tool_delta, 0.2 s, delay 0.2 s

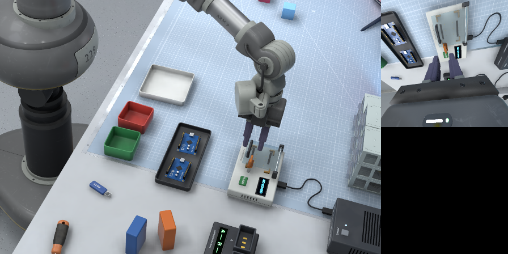R 241 986 972, -4 99 -12, 96 0 -28, 24. Camera 1862, 7 70 71, 100 -9 0

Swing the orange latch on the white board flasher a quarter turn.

R499502516500500500500
